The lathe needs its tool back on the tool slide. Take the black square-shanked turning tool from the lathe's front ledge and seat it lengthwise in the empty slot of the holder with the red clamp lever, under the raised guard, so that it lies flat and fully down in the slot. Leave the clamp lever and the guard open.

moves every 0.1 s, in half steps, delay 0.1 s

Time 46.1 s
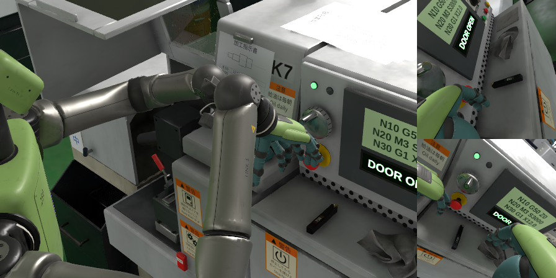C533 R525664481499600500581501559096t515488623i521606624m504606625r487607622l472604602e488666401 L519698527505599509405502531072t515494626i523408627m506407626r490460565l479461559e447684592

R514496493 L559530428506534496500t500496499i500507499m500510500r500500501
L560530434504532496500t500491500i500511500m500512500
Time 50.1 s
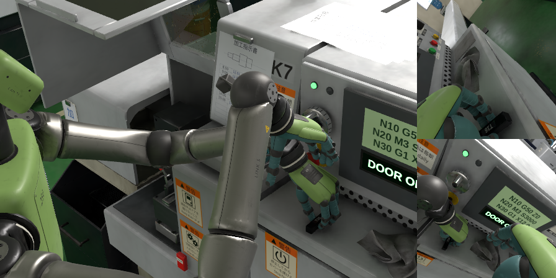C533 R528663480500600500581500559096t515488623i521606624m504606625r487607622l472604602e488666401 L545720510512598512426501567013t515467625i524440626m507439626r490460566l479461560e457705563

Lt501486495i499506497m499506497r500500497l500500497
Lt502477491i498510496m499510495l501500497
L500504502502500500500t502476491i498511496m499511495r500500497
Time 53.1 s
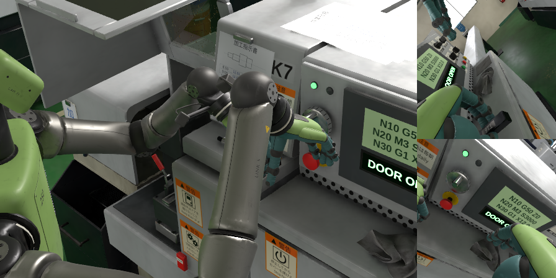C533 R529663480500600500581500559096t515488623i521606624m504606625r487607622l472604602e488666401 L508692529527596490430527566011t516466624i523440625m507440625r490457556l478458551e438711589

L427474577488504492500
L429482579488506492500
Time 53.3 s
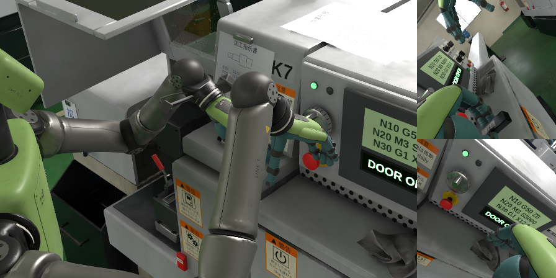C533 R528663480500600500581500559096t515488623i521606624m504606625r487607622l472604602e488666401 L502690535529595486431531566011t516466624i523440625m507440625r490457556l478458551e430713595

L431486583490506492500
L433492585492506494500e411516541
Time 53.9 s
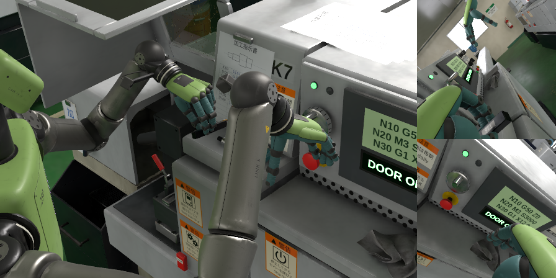C533 R529663480500600500581500559096t515488623i521606624m504606625r487607622l472604602e488666401 L481688563537590477437542566011t516466624i523440625m507440625r490457556l478458551e399719607

L435508584502498494500e424522501
L435516584506496496500e432528489
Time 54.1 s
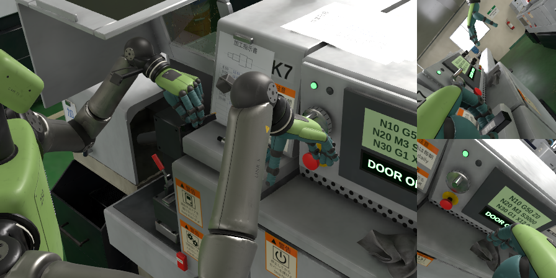C533 R528663480500600500581500559096t515488623i521606624m504606625r487607622l472604602e488666401 L474689572540589478438544565011t516466624i523440625m507440625r490457556l478458551e391721607

L437526580508494498500
L439540576510494498500
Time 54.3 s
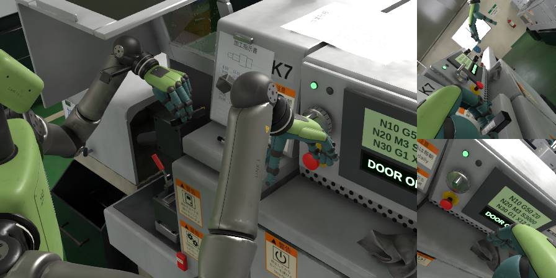C533 R529663480500600500581500559096t515488623i521606624m504606625r487607622l472604602e488666401 L465693583542589483437542565011t516466624i523440625m507440625r490457556l478458551e384725605

L445554568512494500500
L456568558512494504500
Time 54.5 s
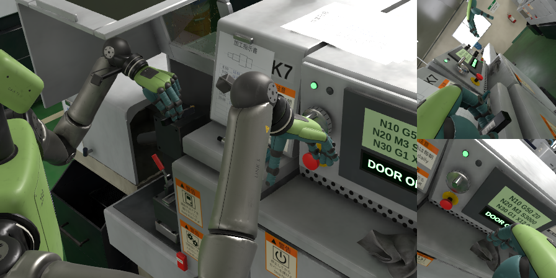C533 R528663480500600500581500559096t515488623i521606624m504606625r487607622l472604602e488666401 L461697588543589486436541566011t516466624i523440625m507440625r490457556l478458551e378729602

L464584551512496506500
L474592541512498508500
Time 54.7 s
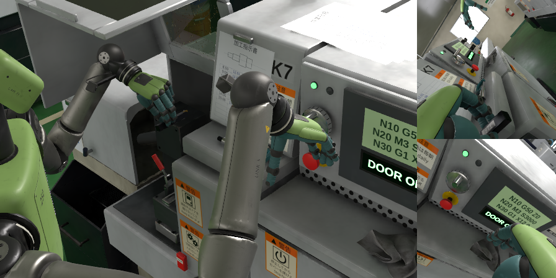C533 R528663480500600500581500559096t515488623i521606624m504606625r487607622l472604602e488666401 L457707594541591491435537566011t516466624i523440625m507440625r490457556l478458551e372733597

L481596535512500510500
L485600529510502512500
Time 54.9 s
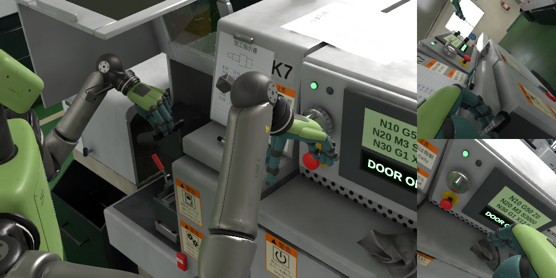C533 R528663480500600500581500559096t515488623i521606624m504606625r487607622l472604602e488666401 L454717598538592495433531568011t516466624i523440625m507440625r490457556l478458551e368736593

L489600524510502512500
L493598522510502512500
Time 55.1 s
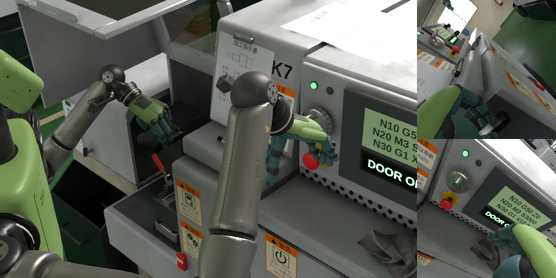C533 R528663480500600500581500559096t515488623i521606624m504606625r487607622l472604602e488666401 L453731602533594499433525570011t516466624i523440625m507440625r490457556l478458551e364738590

L495598522511502514500
L495600522511500514500e483512479
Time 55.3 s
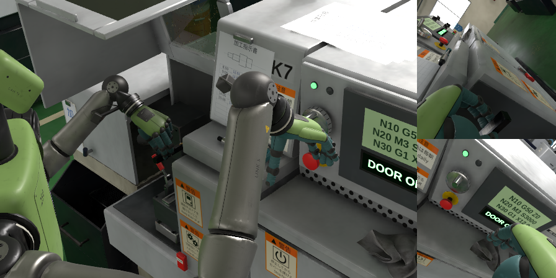C533 R529663480500600500581500559096t515488623i521606624m504606625r487607622l472604602e488666401 L452740604529596501432520571011t516466624i523440625m507440625r490457556l478458551e362739588

L495598522510500512500t501477491i499511496
L495600524513500514500
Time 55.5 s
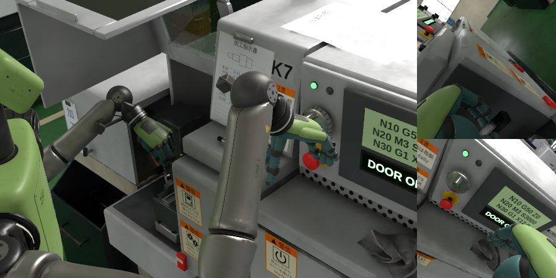C533 R529663480500600500581500559096t515488623i521606624m504606625r487607622l472604602e488666401 L451751607525597505431514571011t516466624i524440625m507440625r490457556l478458551e360741585

L495598526513500514500
L497582524512498512500
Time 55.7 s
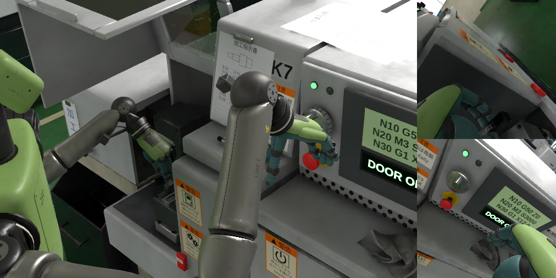C533 R529663480500600500581500559096t515488623i521606624m504606625r487607622l472604602e488666401 L451762610520598509431507572011t516466624i524440625m507440625r490457556l478458551e359741585

L499568520510498510500
L498536512506500506500
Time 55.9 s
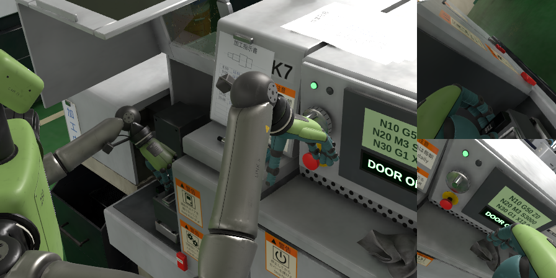C533 R529663480500600500581500559096t515488623i521606624m504606625r487607622l472604602e488666401 L450772613515598513430501572011t516466624i524440625m507440625r490457556l478458551e359741584

hold
L500498500
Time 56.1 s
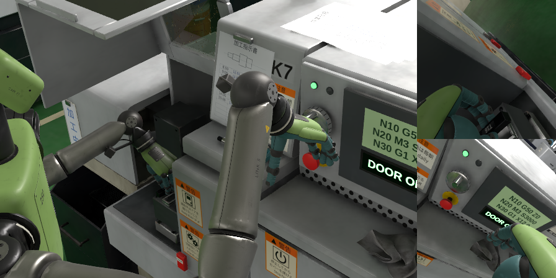C533 R528663480500600500581500559096t515488623i521606624m504606625r487607622l472604602e488666401 L450772613515598514430500572011t516466624i524440625m507440625r490457556l478458551e359741585

hold
L500500500
L504508502
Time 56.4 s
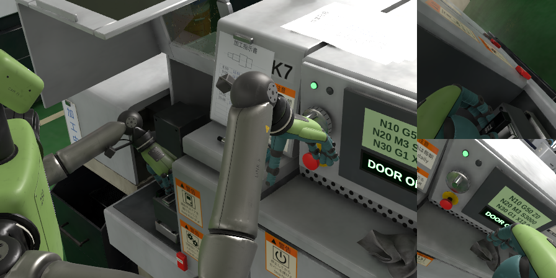C533 R529663480500600500581500559096t515488623i521606624m504606625r487607622l472604602e488666401 L450772613515598514430500572011t516466624i524440625m507440625r490457556l478458551e359741585

L506518504
L506520504
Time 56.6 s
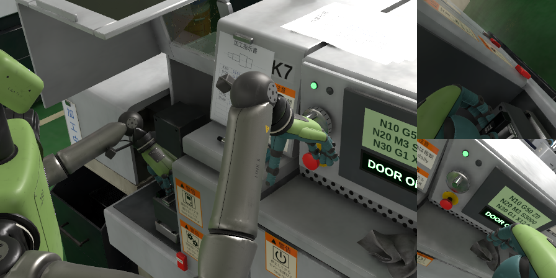C533 R529663480500600500581500559096t515488623i521606624m504606625r487607622l472604602e488666401 L451774613515598514430500572011t516466624i524440625m507440625r490457556l478458551e360741584

L502518504
L502514502
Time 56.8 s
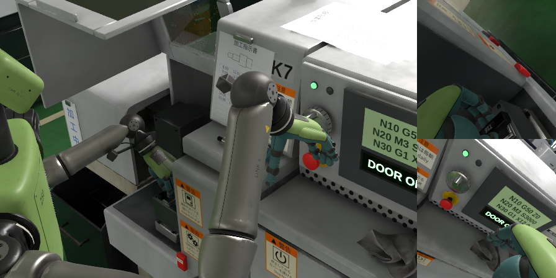C533 R529663480500600500581500559096t515488623i521606624m504606625r487607622l472604602e488666401 L451776614515598514430500572011t516466624i524440625m507440625r490457556l478458551e360741584

L502512500
L500512500
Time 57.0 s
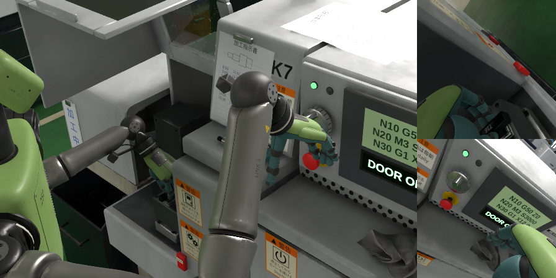C533 R529663480500600500581500559096t515488623i521606624m504606625r487607622l472604602e488666401 L451778614515598514430500572011t516466624i524440625m507440625r490457556l478458551e360742584

L498512500
hold
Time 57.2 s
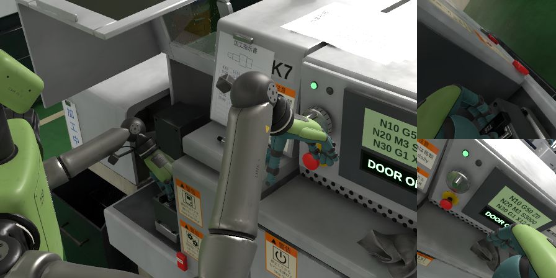C533 R528663480500600500581500559096t515488623i521606624m504606625r487607622l472604602e488666401 L451779614515598514430500572011t516466624i524441625m507440625r490457556l478458551e360742583

hold
hold
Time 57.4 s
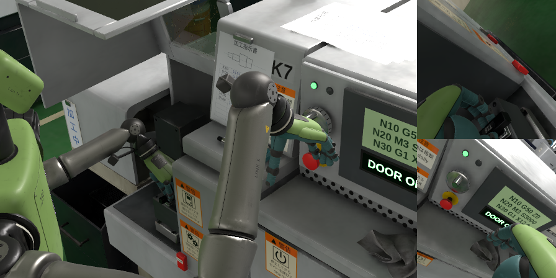C533 R529663480500600500581500559096t515488623i521606624m504606625r487607622l472604602e488666401 L451779614515598514430500572011t516466624i524441625m507440625r490457556l478458551e360742583

L500502500t501488496i499505498m499506497
Lt500501500i500501500m500501500
Li500499500m500499500
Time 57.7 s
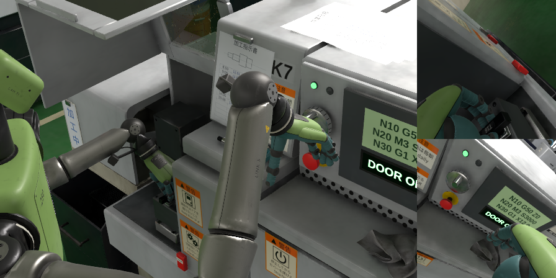C533 R528663480500600500581500559096t515488623i521606624m504606625r487607622l472604602e488666401 L451779614515598514430500572011t516467624i524441625m507440625r490457556l478458551e360742583

Lt500501500i500498500m500498500
Lt500500499i500497500m500497499
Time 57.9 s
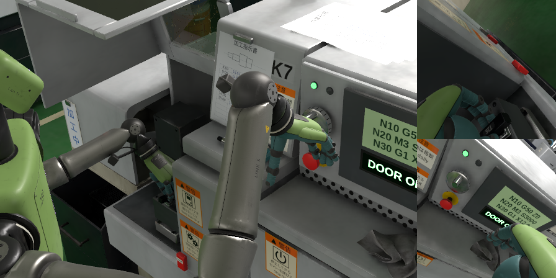C533 R528663480500600500581500559096t515488623i521606624m504606625r487607622l472604602e488666401 L451779614515598514430500572014t516469625i524440625m507439625r490457556l478458551e360742583

Lt500501500i500497501m500498500
Li500496501
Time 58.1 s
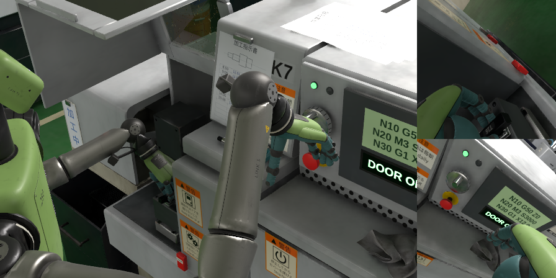C533 R528663480500600500581500559096t515488623i521606624m504606625r487607622l472604602e488666401 L451779614515598514430500572016t516469624i524439625m507437625r490457556l478458551e360742583

hold
Lt500503500i501493501m500497500r500502502l500501502
Li500492501m499497500r500501504l501502503
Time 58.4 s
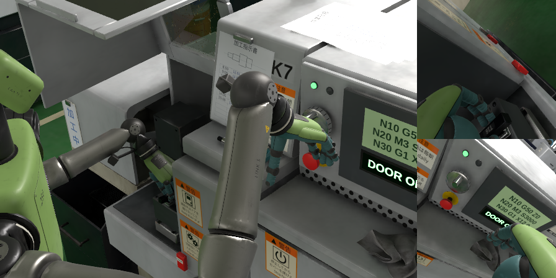C533 R528663480500600500581500559096t515488623i521606624m504606625r487607622l472604602e488666401 L451779614515598514430500572018t515470625i524438625m507437625r490457556l478458551e360742583

L492500490t500502500m499498500r500503505l501502505e494506488
L477500477i500499500r500501506l501501504
